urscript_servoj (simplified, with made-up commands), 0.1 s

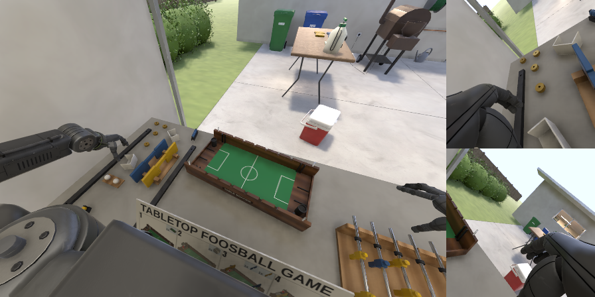R joints 92 108 -104 129 -103 21 -174, 429 -366 197, 39 13 -91, 86 30 41, 81, tips 13 -10 103, 18 89 104, 3 89 105, -11 90 102, -24 88 86. L joints 84 109 -105 105 63 -37 38, 356 591 94, 0 0 -100, -89 -46 0, 74, tips 13 4 104, 20 -82 106, 5 -83 105, -8 -33 55, -18 -33 49. Torso joints 695. Base. Camera 124 29 583, 62 24 -75, 36 -93 0
right: servoj([1.6111, 1.8832, -1.8078, 2.2502, -1.8064, 0.3599, -3.0302])
right: rq_move(0)
right: set_thumb([0.013, -0.010, 0.103])
right: set_index([0.018, 0.089, 0.104])
right: set_middle([0.003, 0.089, 0.105])
right: set_ring([-0.011, 0.090, 0.102])
right: set_little([-0.024, 0.088, 0.086])
left: servoj([1.4597, 1.9099, -1.8327, 1.8308, 1.1042, -0.6398, 0.6567])
left: rq_move(22)
left: set_thumb([0.013, 0.004, 0.104])
left: set_index([0.020, -0.082, 0.106])
left: set_middle([0.005, -0.083, 0.105])
left: set_ring([-0.008, -0.033, 0.055])
left: set_little([-0.018, -0.033, 0.049])
set_torso([0.695])
set_base([0.000, 0.000, 0.0000])

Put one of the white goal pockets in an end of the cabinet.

right: servoj([1.6044, 1.8824, -1.8023, 2.2492, -1.8007, 0.3574, -3.0350])
left: servoj([1.4557, 1.8959, -1.8643, 1.8209, 1.0735, -0.6097, 0.6898])
left: rq_move(21)
left: set_middle([0.005, -0.082, 0.105])
left: set_ring([-0.008, -0.034, 0.055])
set_base([0.000, 0.000, 0.0001])
